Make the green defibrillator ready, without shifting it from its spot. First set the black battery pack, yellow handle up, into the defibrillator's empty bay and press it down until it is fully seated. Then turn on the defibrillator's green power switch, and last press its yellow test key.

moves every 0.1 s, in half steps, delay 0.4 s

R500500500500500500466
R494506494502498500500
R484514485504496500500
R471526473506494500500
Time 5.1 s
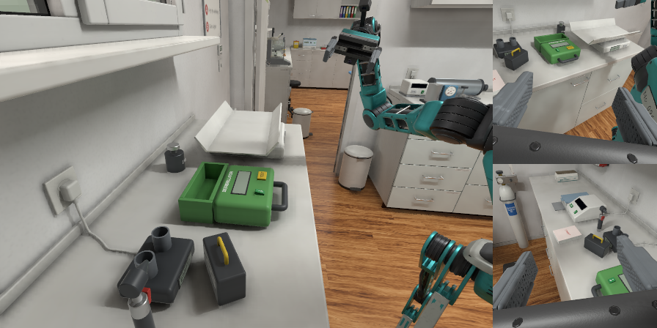C528 R560516417455530416411480540094e616565474 L629519306433528568572502570094e688567238

R459538461510490500500
R448548452514488500500
R440554446516486501500
R436556442516486501500
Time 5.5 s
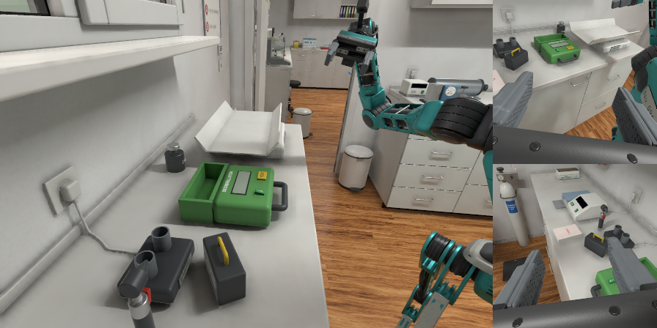C528 R558518415457532416410480538070e616565474 L629519306433528568572502570094e688567238

R436556440516486503500e448474490
R436556440516484503500e442474486
R434556442516484501500e441466484
R432556442518486501500e435464478
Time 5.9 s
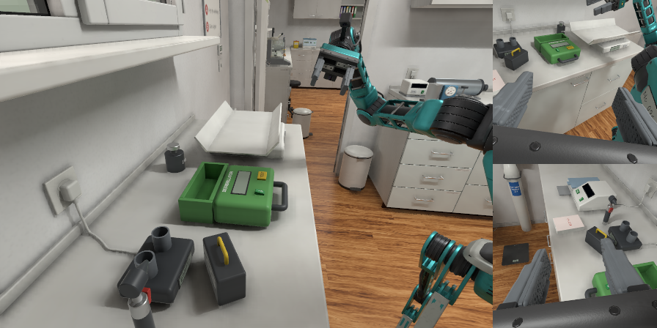C528 R546529403465541415407476527060e610561473 L629519306433528568572502570094e688567238

R432554440518486503500
R434552438516486503500
R432552440516486501500
R430552442518484501500
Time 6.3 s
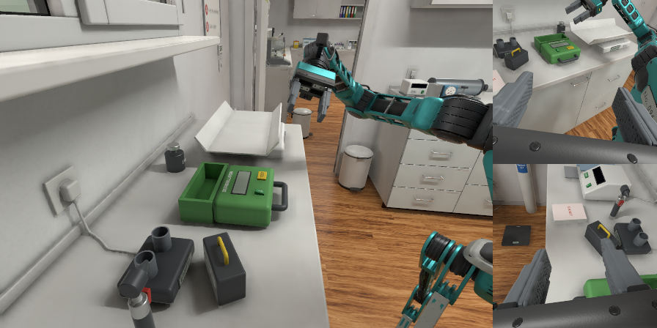C528 R531541390476551418404473512060e598555471 L629519306433528568572502570094e689567238

R430552440518484501500
R432550440516486503500
R432548440516486503500
R432546440516486503500e435474410
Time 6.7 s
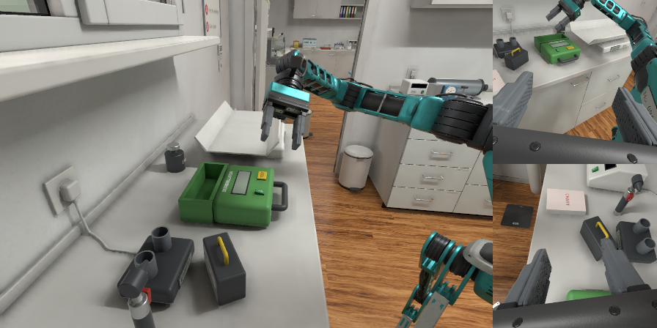C528 R517553377485561423404472496060e582547462 L629519306433528568572502570094e688567238

R432546440518486501500e438478396
R438538446516486503500e450488396
R448534454512488502500
R459522467510492502500
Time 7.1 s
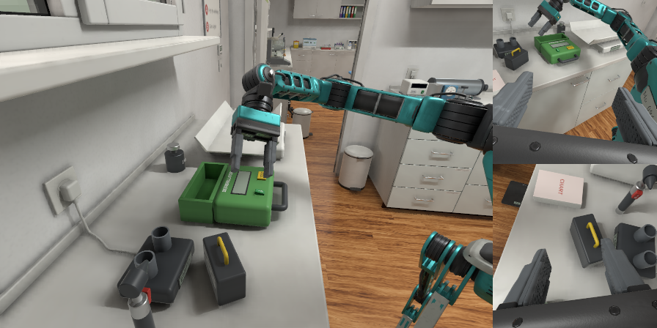C528 R504563365492570429406472483060e566542446 L629519306433528568572502570094e688567238

R471516475506494500500
R482508485504498500500
R492504494
R498500500500500502500
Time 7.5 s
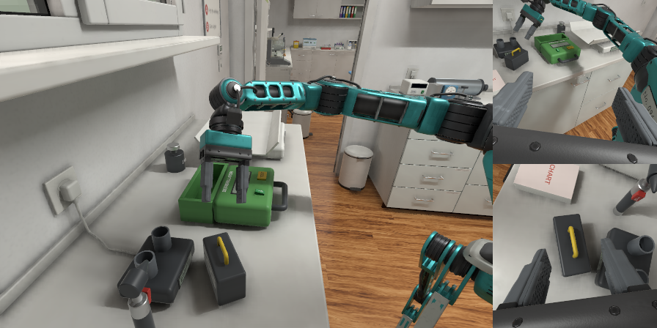C528 R489573352500578438409474468060e554538424 L629519306433528568572502570094e688567238

hold
R500500500500500500492
R502506494
R504516488500500500482
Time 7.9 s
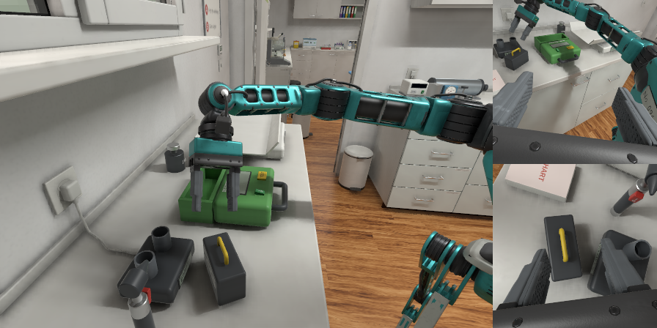C528 R486575350501580440409475466060e552538414 L629519306433528568572502570094e688567238

R509532478
R513548470500500500483
R513556472
R509554482498500500500
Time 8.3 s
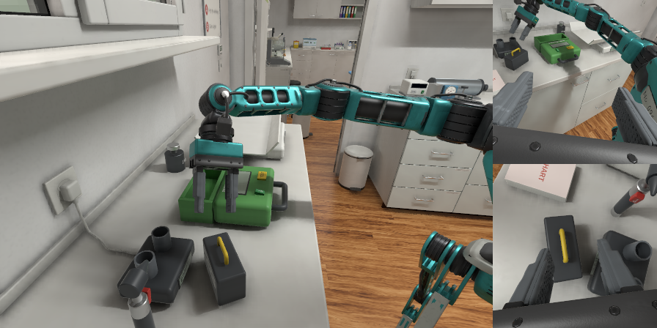C528 R486576349501580440410475466048e552539414 L629519306433528568572502570094e688567238

R504544490
R502532496
R500518500
hold
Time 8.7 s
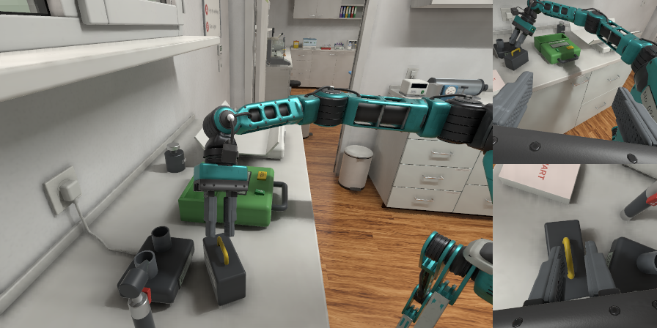C528 R489586343501580440410475466026e552543414 L629519306433528568572502570094e688567238

hold
R500500500500500500474
hold
hold
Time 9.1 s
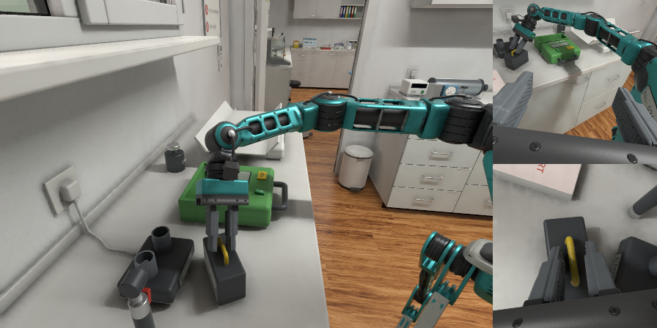C528 R489592342501579439410475466026e552546414 L629519306433528568572502570094e688567238

hold
hold
hold
hold
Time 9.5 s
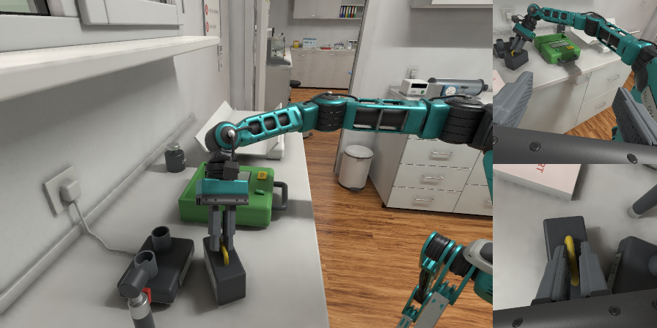C528 R489592343501579439410475466017e552546415 L629519306433528568572502570094e688567238

hold
R500488500
R500472500
R500446498
R500426500
R500412504500504500500
R498406514500508500500
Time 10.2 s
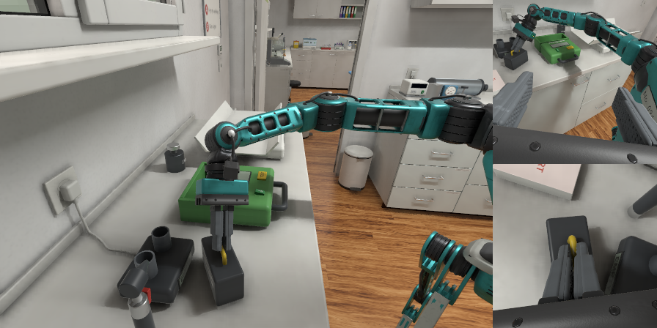C528 R489592343501580439410475466008e552546415 L629519306433528568572502570094e688567238

R491416538498512500500
R482436565498516500500e511472534
R477464587500518500500e514486547
R477486595500518500500e518496553
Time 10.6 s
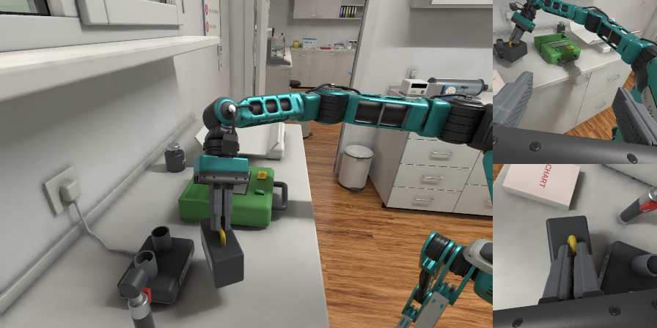C528 R489578343500580440409475467008e552540414 L629519306433528568572502570094e688567238

R477498597500518500500
R475498597500518500500
R475498599500518500500
R475496597498518502500
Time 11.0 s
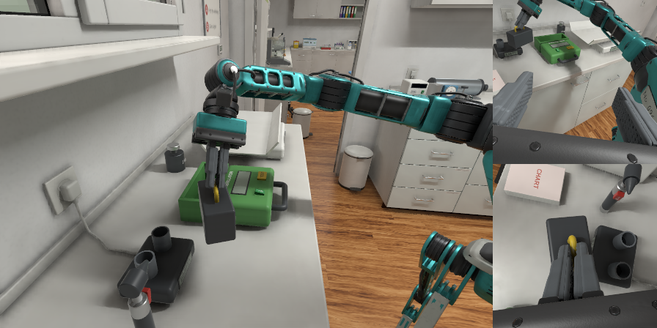C528 R485564356493580440406475477008e554534421 L629519306433528568572502570094e688567238

R475496599500518502500
R477498599500518500500
R477502593500516500500
R477506587500516500500
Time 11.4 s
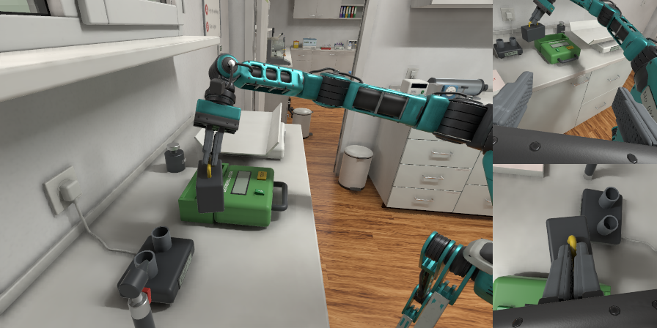C528 R480564378485580442404475491008e557535431 L629519306433528568572502570094e688567238

R481510573500514500500
R486514558500512500500
R491516536500508500500
R495514518500504500500
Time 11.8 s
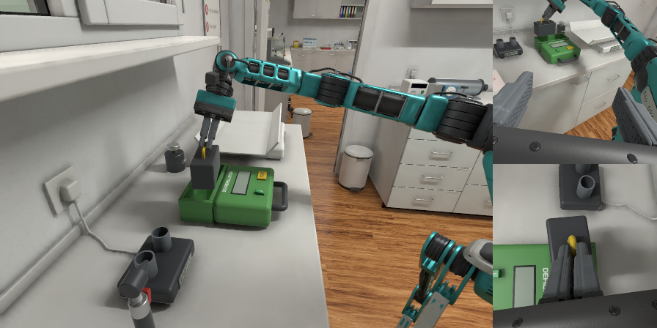C528 R474564400477579444403475504008e559536434 L629519306433528568572502570094e688567238

R500508508
hold
hold
hold
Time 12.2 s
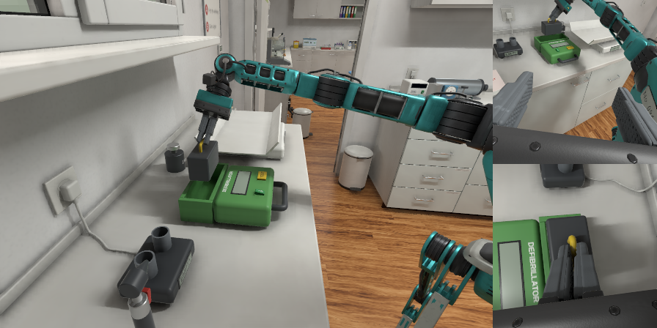C528 R471567413473579446404475512008e558537433 L629519306433528568572502570094e688567238

hold
hold
R500496498
hold
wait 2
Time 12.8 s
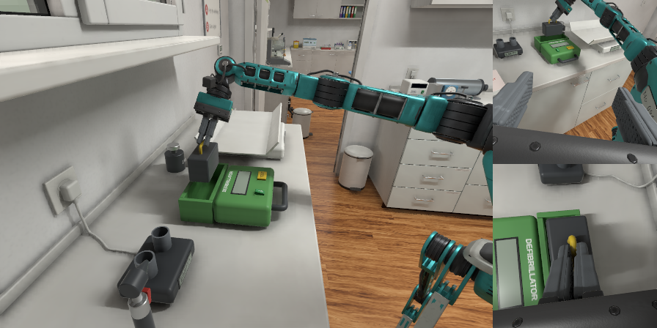C528 R471569414472580446404475513008e558537433 L629519306433528568572502570094e688567238

R502504502
R504514502500502500500
R502522502
R502528502
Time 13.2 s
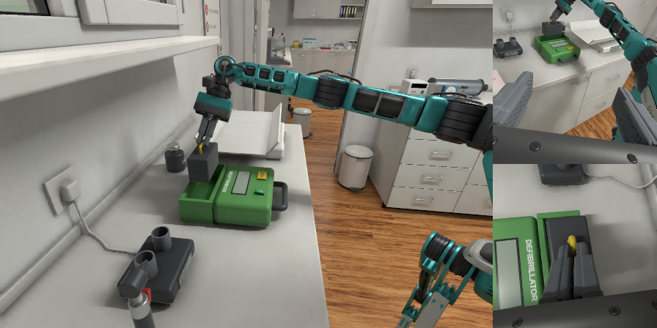C528 R471569413472580446404475513008e558537433 L629519306433528568572502570094e688567238

R502536500
R502540500
R500540502
R500536500
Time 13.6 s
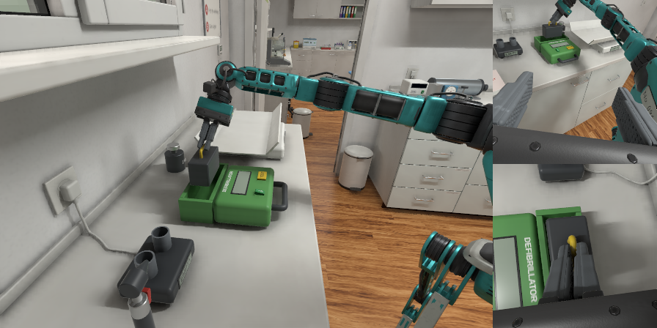C528 R471573414472580446404475514008e559539435 L629519306433528568572502570094e688567238

R500532500
R502526500
R502520500
R502514500
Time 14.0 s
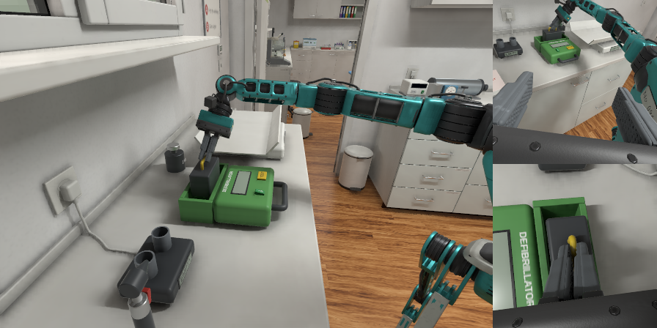C528 R471581414472580446404475514008e560542438 L629519306433528568572502570094e688567238

R500512502
R500510502
R502510500
R502514500
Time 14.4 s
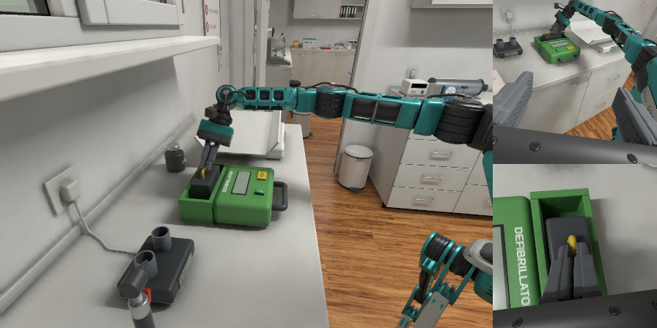C528 R471588414472580446404475514008e560545438 L629519306433528568572502570094e688567238

hold
hold
hold
R502506500
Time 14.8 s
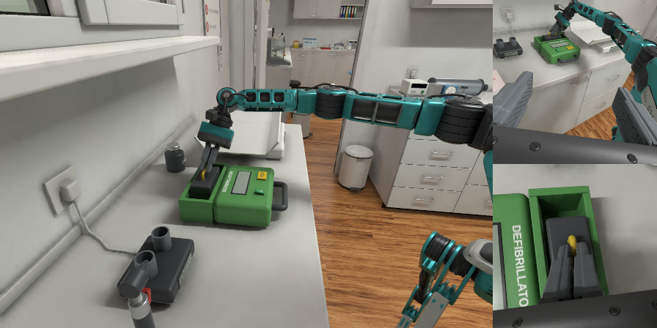C528 R471589414471579446404474514008e560546438 L630519306433528568572502570094e688567238

R502502500500500498517
R502500500
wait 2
R500498500
R500486500
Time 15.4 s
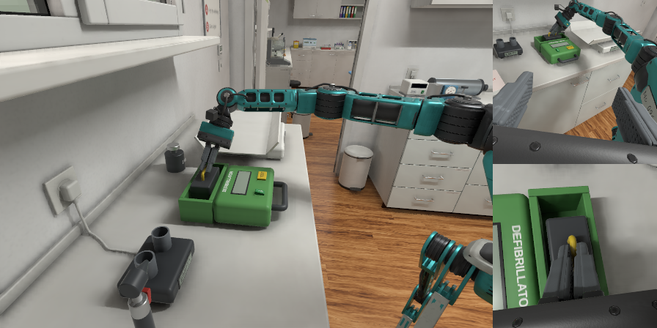C528 R471589414471579446404474514008e561546439 L629519306433528568572502570094e688567238

R502472500
R508458494500506498500
R516450491498514498500
R526464487498522496500
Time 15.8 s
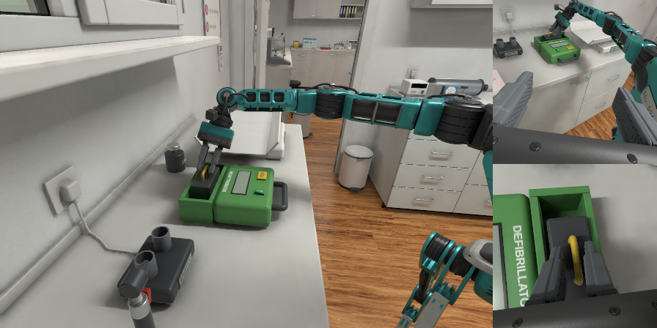C528 R471589414471579446404475514025e560546439 L629519306433528568572502570094e688567238

R535484483496530494476
R537496477494534494500
R537500479492536494500
R537500479492536494500
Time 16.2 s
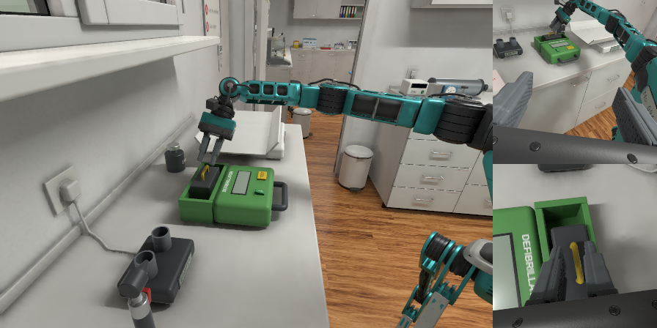C528 R473581413470579447405476519025e563543443 L629519306433528568572502570094e688567238

R537500479494534494500
R537500481494534494500
R537502481494536492500
R537502481494536492500
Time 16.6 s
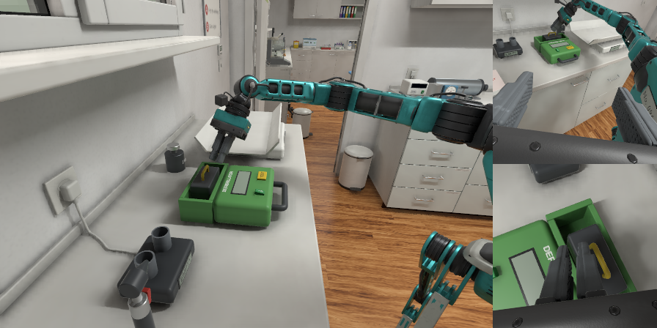C528 R481579409460579453412481543007e573545455 L629519306433528568572502570094e688567238

R537502481494536492500
R537502481494536494500
R537506483494536494500
R537510485494534492500
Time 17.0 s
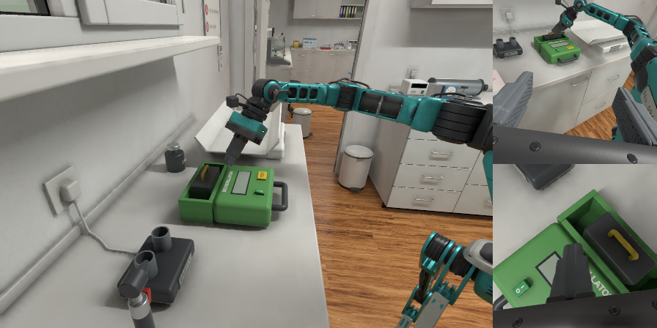C528 R488579405453579461424486563000e579546460 L629519306433528568572502570094e688567238

R535512483494532492500e500508500 Le500502500
R531516485496530494500
R524520487496526496500
R518536493496518496500
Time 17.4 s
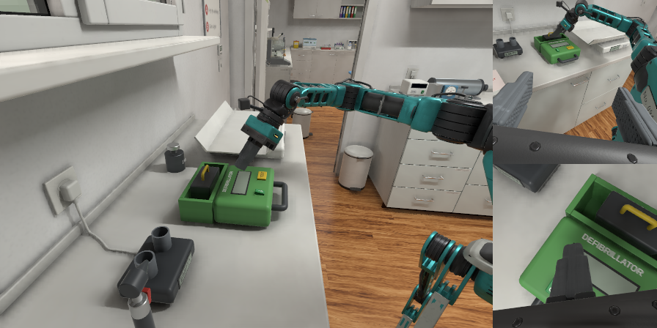C528 R497579400447580472446493584000e582547462 L629519306433528568572502570094e688567238

R510542496498510498500
R504538498500506498500
R502528498
R500520500
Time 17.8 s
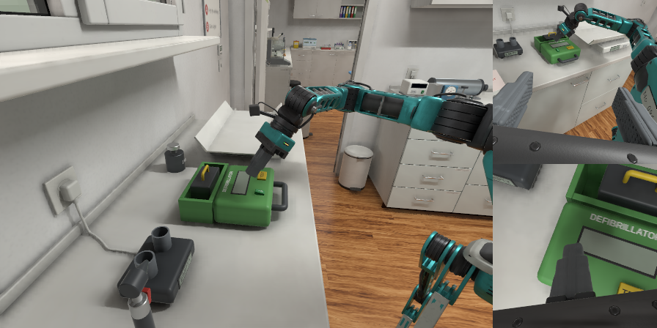C528 R504583397445582482466498594000e582547462 L629519306433528568572502570094e688567238

R500514500
R500512500
R500512500
R502512500
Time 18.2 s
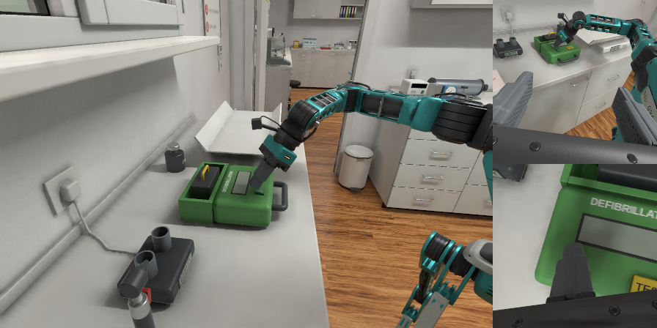C528 R505591396445582484471499596000e582548462 L629519306433528568572502570094e688567238

hold
hold
hold
R502494502
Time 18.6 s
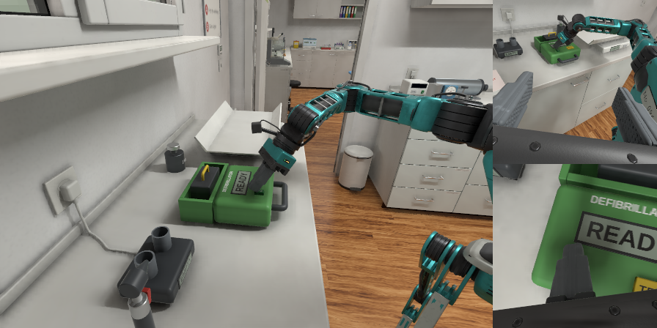C528 R505593396445582484471500596000e582548462 L629519306433528568572502570094e688567238

R502480506
R505466526500502500500
R512466550500506500500
R515478573500508500500
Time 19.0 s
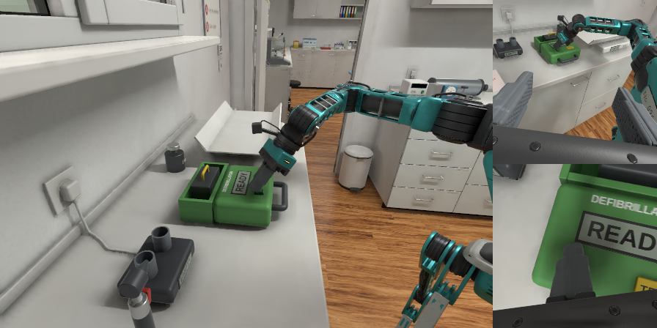C528 R505593396445582484471500596000e582548462 L629519306433528568572502570094e688567238

R517496581500508498500e559520532
R516512571500506498500
R510522552500504500500
R505528530
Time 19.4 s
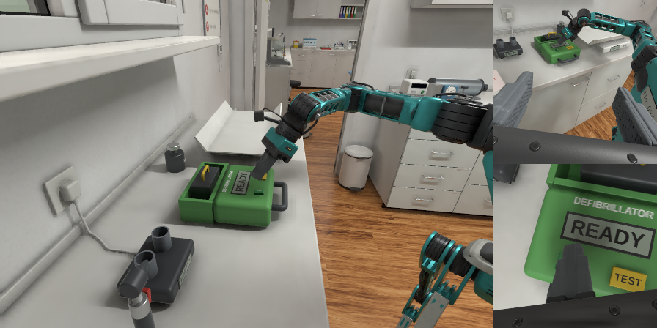C528 R507586404445582485474500597000e586548465 L629519306433528568572502570094e688567238

R502528510500502500500
R500522502
R500516500
R500512500
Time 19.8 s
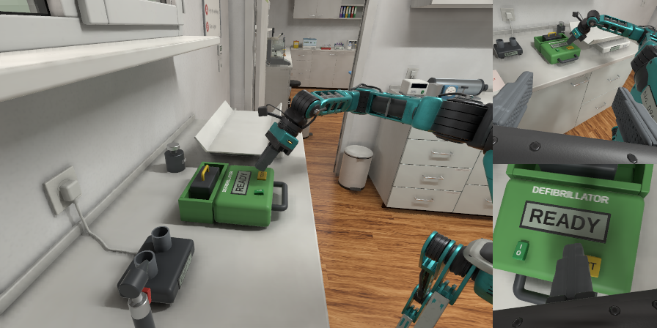C528 R510589417445582488478500598000e597552471 L629519306433528568572502570094e688567238

R500510500
R500510500
hold
hold
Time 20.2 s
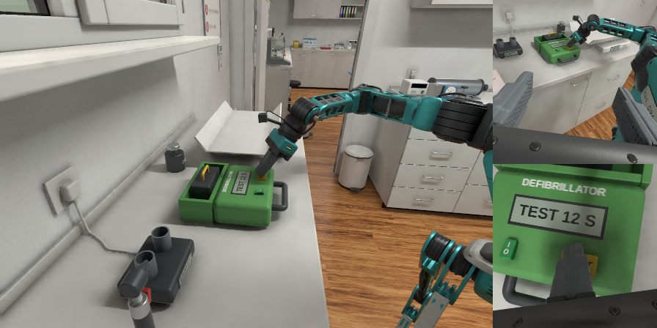C528 R510594419445582488479500598000e598552471 L629519306433528568572502570094e688567238

R500496500
R502480500500500498540
R506454500500500500540
R510432500500500500540e500506500
R522420505500500500540e500510498
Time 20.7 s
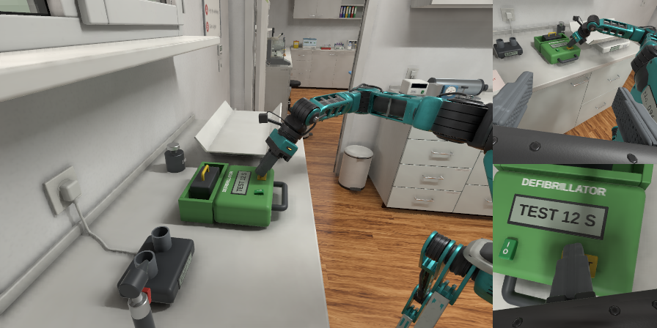C528 R510594419444582488479500598000e598552471 L630519306433528568572502570094e688567238

R532418507500500500540
R534428507500500500540
R530442505500500500540
R520458505500500498540
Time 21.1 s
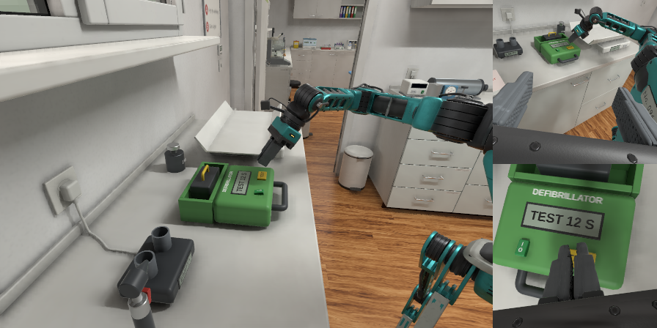C528 R512582419445582488479500598012e598552471 L629519306433528568572502570094e688567238

R512472504500500500540
R506486500500500500540
R502496500500500500532
hold
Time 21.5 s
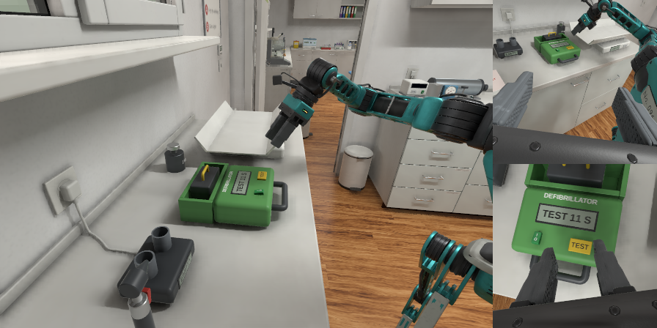C528 R519568421444582488479500598048e600553472 L629519306433528568572502570094e688567238

hold
hold
hold
hold
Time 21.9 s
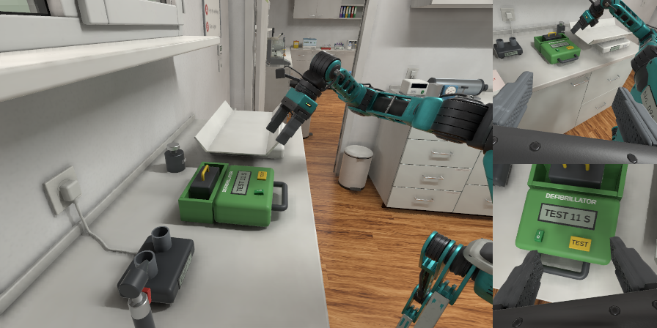C528 R520565421445582488479500598080e600553471 L629519306433528568572502570094e688567238

R498502500
hold
hold
hold
hold
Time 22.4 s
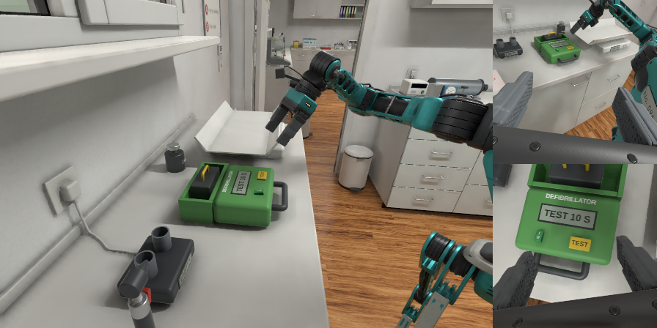C528 R520565421445582488479500598094e600553471 L629519306433528568572502570094e688567238

hold
hold
hold
hold
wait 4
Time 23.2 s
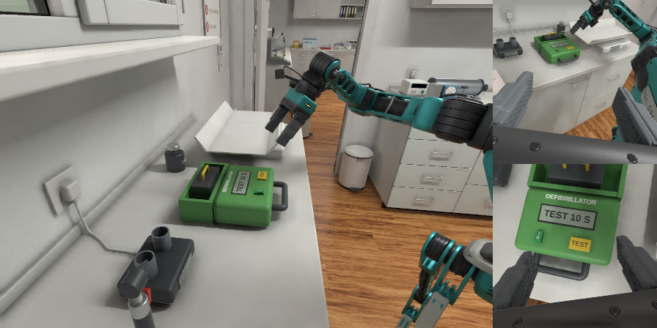C528 R520565421445582488479500598094e600553471 L629519306433528568572502570094e688567238

hold
hold
hold
hold
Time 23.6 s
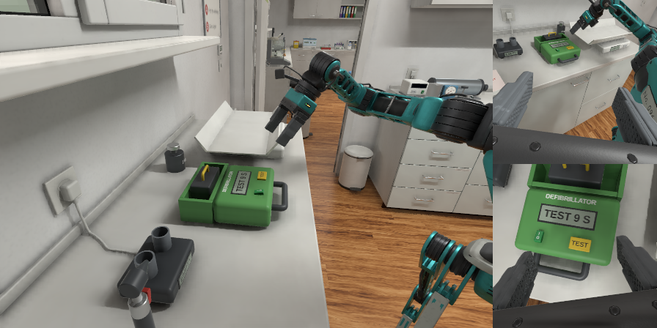C528 R520565421445582488479500598094e600553471 L629519306433528568572502570094e688567238

hold
hold
hold
hold
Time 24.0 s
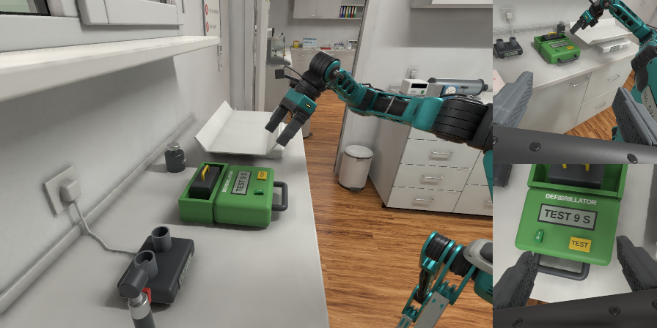C528 R520565421445582488479500598094e600553471 L629519306433528568572502570094e688567238

done
